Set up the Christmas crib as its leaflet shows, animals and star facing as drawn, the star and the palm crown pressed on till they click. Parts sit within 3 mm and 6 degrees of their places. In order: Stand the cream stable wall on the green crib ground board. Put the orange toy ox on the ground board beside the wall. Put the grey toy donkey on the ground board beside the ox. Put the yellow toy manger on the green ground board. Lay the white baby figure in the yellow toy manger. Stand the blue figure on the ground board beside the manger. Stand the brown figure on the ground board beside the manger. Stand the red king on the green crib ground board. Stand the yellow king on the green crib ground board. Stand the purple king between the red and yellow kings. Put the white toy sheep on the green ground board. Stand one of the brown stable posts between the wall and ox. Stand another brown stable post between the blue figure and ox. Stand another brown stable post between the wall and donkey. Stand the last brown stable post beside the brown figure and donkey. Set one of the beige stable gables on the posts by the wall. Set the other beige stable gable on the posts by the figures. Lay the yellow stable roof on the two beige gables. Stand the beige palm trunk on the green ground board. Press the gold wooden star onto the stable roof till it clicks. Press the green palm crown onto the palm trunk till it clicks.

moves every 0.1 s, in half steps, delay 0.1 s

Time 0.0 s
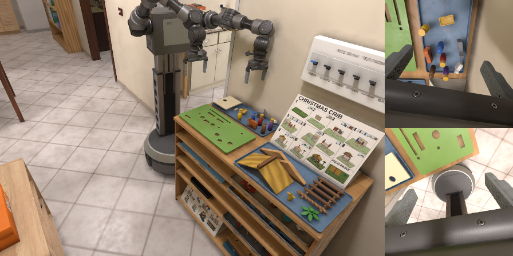C536 R509643576500600500410500456110e455540595 L598653579500600500590500543110e558578625

hold
R500500503500504500500 L503504497499498499500
R500502508500512500500 L507508490497496497500
R500504511500516500500 L511516483494492497500e501500501
R500502508500514500500 L518522479493488496500e504502501
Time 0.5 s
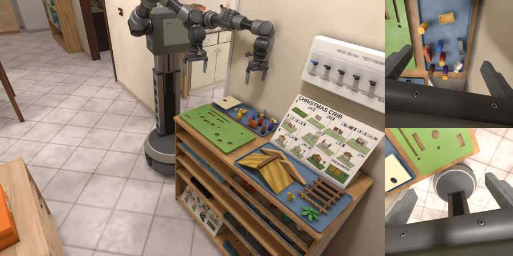C536 R509643577500600500408500461110e454540595 L598654578501600499589499545110e558579625

R500500506500510500500 L520522480493488496500e501504501
R500500503 L514518486494492494500e501502499
L506508491497496497500
L501502496
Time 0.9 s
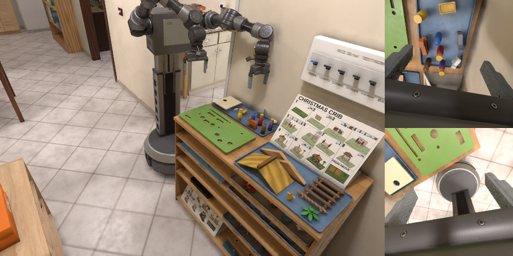C536 R509643578500600500406500467110e454540595 L602658574504600495586499551110e559579625

hold
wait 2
R500496500 L500496500
R500484500e499484499 L500484500e496484499
R500468500e499468499 L499466501e496468499
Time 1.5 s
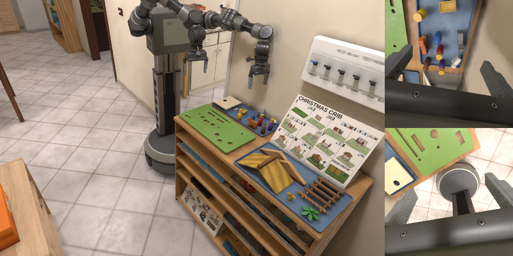C536 R509643578500600500406500467110e454540595 L602658574505600495586499552110e560579625

R500454500e499454499 L499452501e497454500
R500444503e497450503 L499444501e500450500
R500442503e496448504 L500444500e501448501
R500452500e497452503 L500452500e500454500
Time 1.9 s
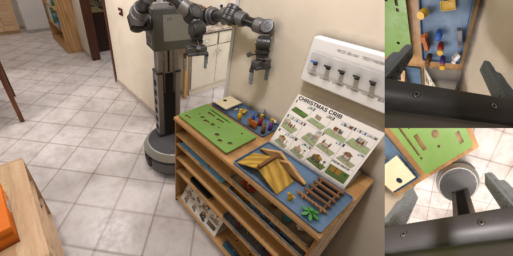C536 R509636578500600500406500467110e454532595 L602651574505600495586499552110e559571625

R499456499e499456501 L500456500e500456500
R500458500e499456499 L500458500e499456499
R500454500e499454499 L500454500e499454499
R500454500e500452500 L500454500e499454499
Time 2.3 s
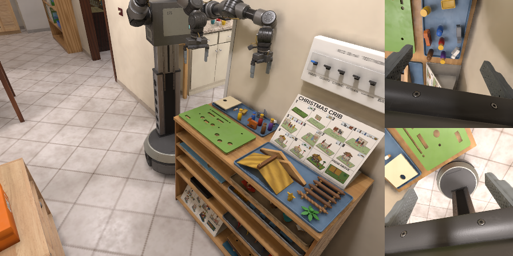C536 R509625578500600500406500467110e454523595 L602640574505600494586499552110e559562625

R500454500e500454500 L500454500e499454499
R500464503e501458496 L500464500e497460497
R499478501e501472496 L500478500e497472497
R500492500e500488497
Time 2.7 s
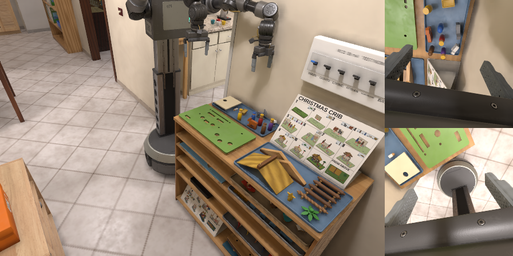C536 R509616578500600500406500467110e454514595 L602631574505600494586499552110e559552625

Re499498501
hold
R500498500
hold
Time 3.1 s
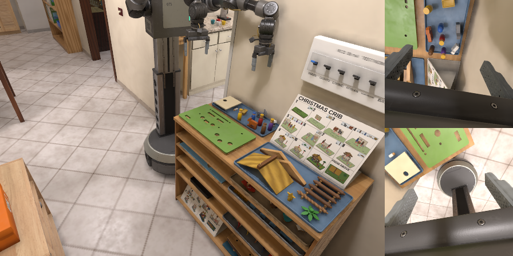C536 R509615578500600500406500467110e454512595 L602630574505600495586499552110e560551625

hold
B500500497
B501500492
B503500484
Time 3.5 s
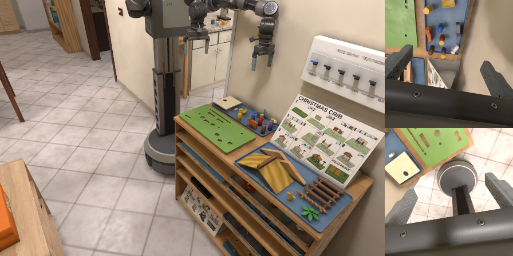C536 R509615578500600500406500467110e454512595 L602630574505600495586499551110e559551625

B504500477
B505500470
L494498497 B506500464
R496500499 B507500458
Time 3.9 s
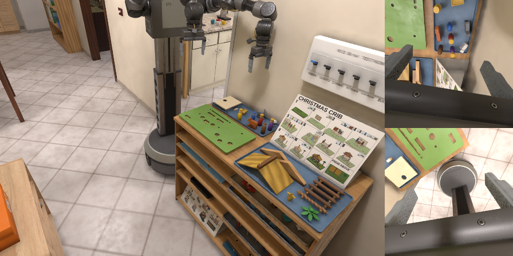C536 R502615574500600500404500472110e448512594 L595630564504600494589499546110e555551618

B508500451
L499500499 B509500445
B509499440
B510499435
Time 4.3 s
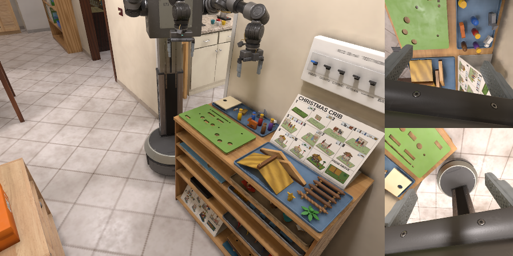C536 R486615568500600500401500486110e435512595 L576630545503600494594499534110e545551604

B511499430
R496498501 L496498501 B512499427
B513499422
R497500500500502500500 B514499418
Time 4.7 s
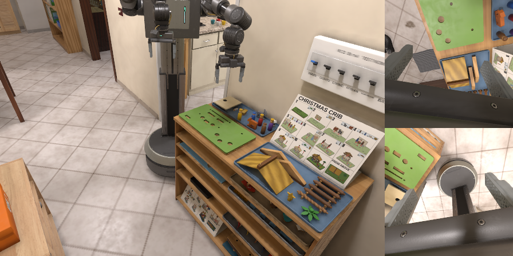C536 R461615562500600500400500505110e417512599 L545630523502600493599499515110e526551587

R497500500 B514499416
B514499414
B514499411
B514499411
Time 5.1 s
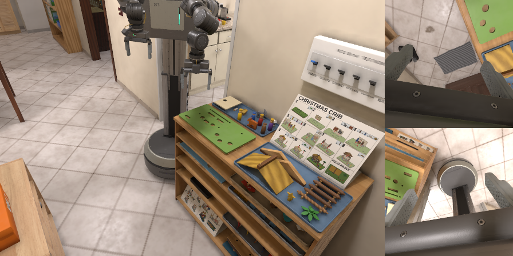C536 R430615562500600500404500529110e396512608 L503630504501600493600499491110e499551570

B514499410
L499498501 B515498408
R499500501 B515498410
L499500501 B514498413
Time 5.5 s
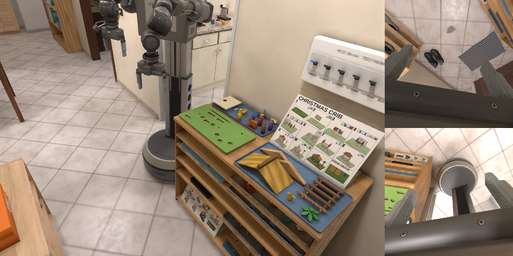C536 R398615571500600500415500553110e376512624 L453630496499600493594499466110e466551561

B514498413
B514499416
B513499418
B513499419
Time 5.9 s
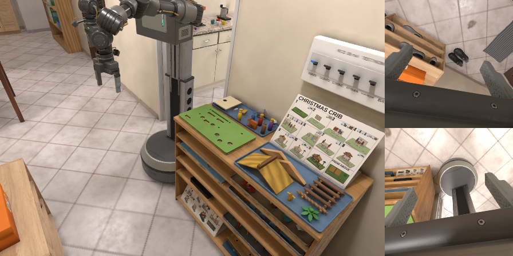C536 R369615586500600500431500572110e362512643 L404630500497600494583499444110e434551560

B512499423
B512499428
B511499432
L503498500 B510499438
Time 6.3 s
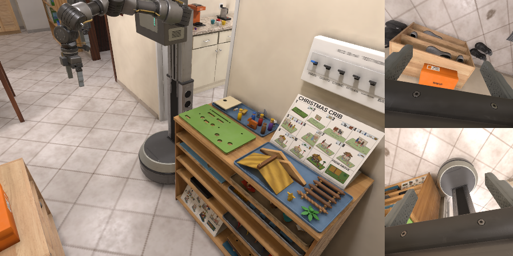C536 R348615605500600500448500586110e353512663 L363630514496600494568499427110e405551565

R504498499 L504498499 B509499442
L504498499 B508499448
B507499454
B506499460
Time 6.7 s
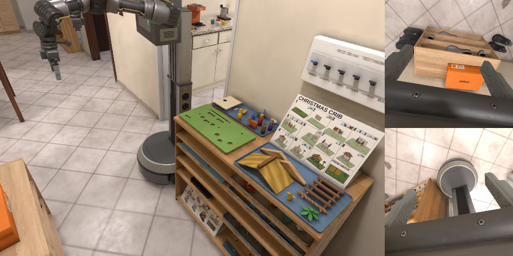C536 R335615623500600500464500593110e350512678 L335630530495600495555499416110e385551574

B506499466
L503500497 B505499473
R503500497 L503500497 B503499480
R503500497500498500500 B502499487
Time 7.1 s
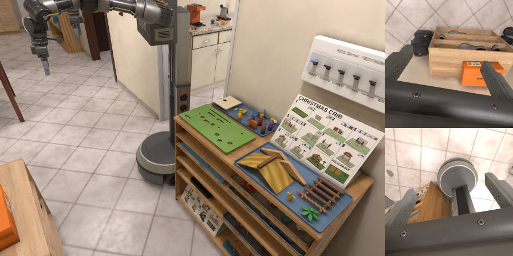C536 R329615634500600500473500596110e349512688 L319630542494600495546499411110e373551581

R504498496 L506498497 B501499494
B501499500
L501500499 B503499504
R500500500 B507499509
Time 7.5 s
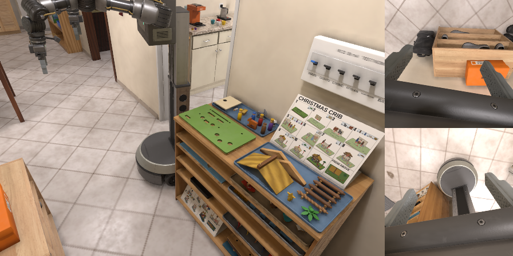C536 R328615636500600500475500597110e349512690 L316630544494600496544499410110e370551582

B512499514
L496502499 B515500520
B519500525
R499502496 L500502494 B522500530
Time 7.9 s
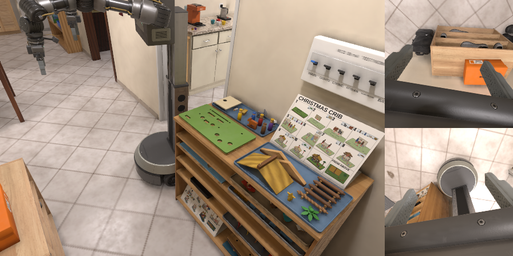C536 R325615632500600500472500596110e344512686 L315630540494600495547499412110e369551579

B525500533
B528501539
R501500499 B532501544
R500500497 L500500500 B536502548
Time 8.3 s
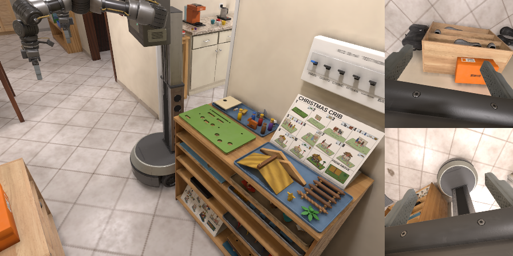C536 R319615618500600500465500594110e334513673 L317630525495600495553499415110e367551568

L500502497 B539502551
B542502555
B544503557
B547503561
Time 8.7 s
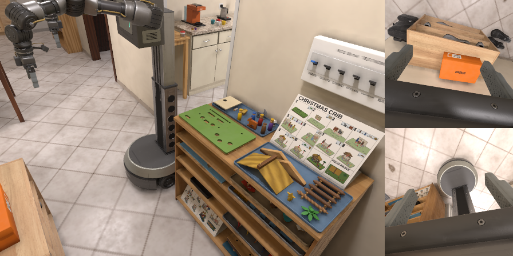C536 R313615598500600500455500589110e321513652 L321630506495600494562499422110e366551552

B551504563
B554504565
L500500497500498500500 B556504567
B557505567
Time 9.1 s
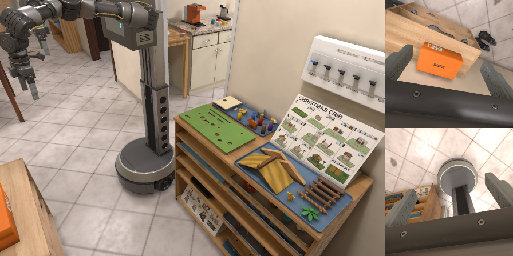C536 R309615564500600500439500579110e307513621 L334630474496600494576499435110e369551530

B559505570
L504500499 B562505572
B564505572
B566506576
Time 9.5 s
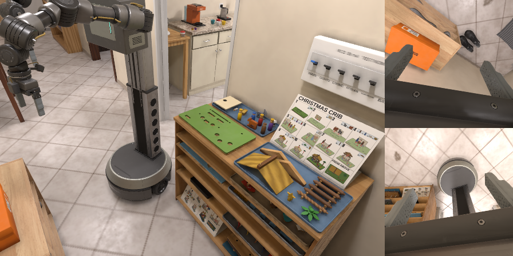C536 R311615526500600500424500565110e298513582 L353630444498600493588499452110e376551506

B568506577
L503502497 B569506577
R504500499 B570506578
B570506580
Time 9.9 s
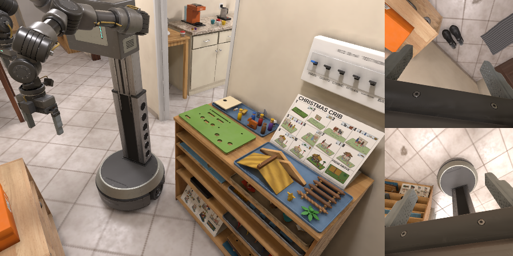C536 R322615485500600500412500547110e297513537 L382630414499600493596499473110e390551480

B572506581
B572506581
B573507583
B574507585
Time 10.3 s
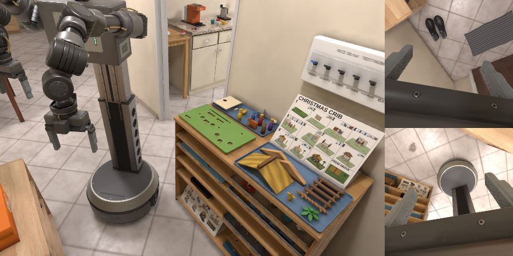C536 R343615446500600500403500525110e307513490 L418630391501600493600499496110e410551457

B574507584
B574507583
R504498501 B574507583
B574506582
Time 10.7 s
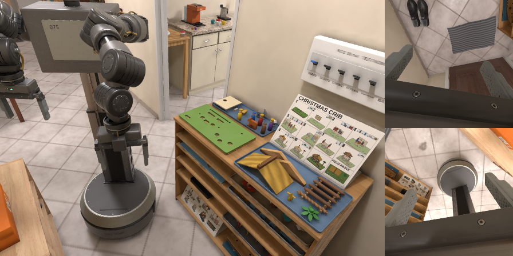C536 R375615411500600500400500500110e328513445 L461630376503600493598499521110e437551439

B573506581
B573506581
B572506581
B570505577
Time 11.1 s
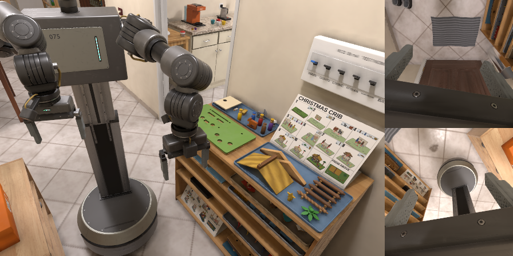C536 R413615385500600500403500475110e361513407 L506630373505600494590498544110e468551427

B568505576
B568505576
B566505574
B566505572
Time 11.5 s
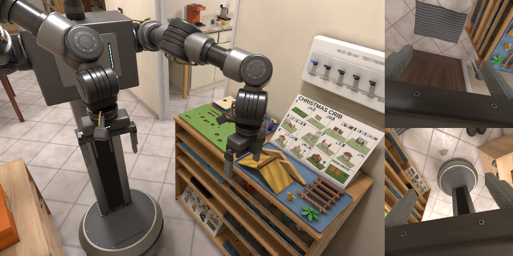C536 R455615370500600500411500454110e398513379 L547630379506600495577499564110e497551424

R501500501 B563504569
B560504567
B560504567
B558504564
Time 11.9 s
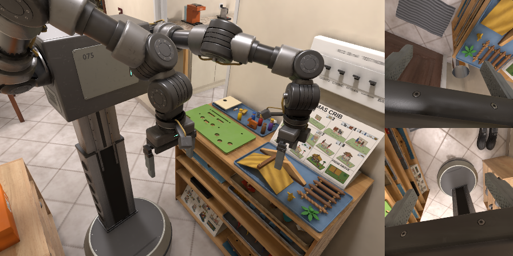C536 R495615365500600500423500436110e437513362 L583630394506600497562499579110e525551427

B555503560
B552503557
B549503554
L497498500 B547502552
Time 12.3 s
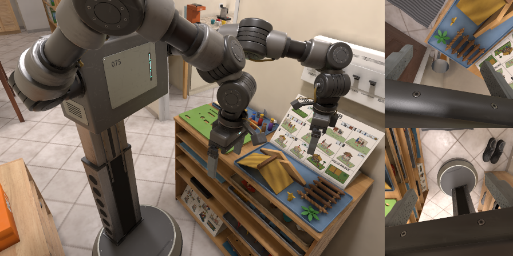C536 R530615368500600500436500423110e474513354 L612630413507600498546499589110e548551434

R496498501 B544502548
B541502544
B538501541
L497498500 B536501537
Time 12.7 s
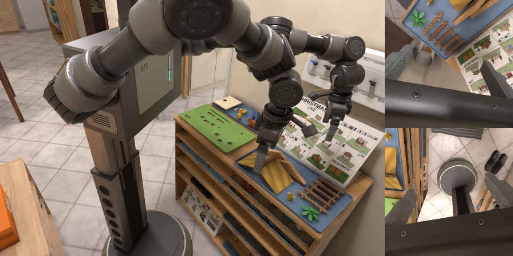C536 R558615375500600500449500414110e505513353 L632630432507600499532499595110e566551443

B532501535
B529501532
B525501527
B522500523
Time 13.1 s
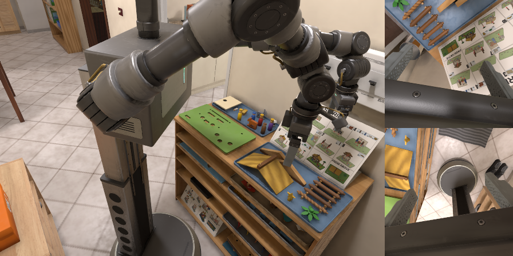C536 R577615383500600500459500409110e527513355 L645630447507600500522499598110e578551451

B518500520
B515500517
R496498496 L496498496 B512500514
L497498497500502500500 B508500510
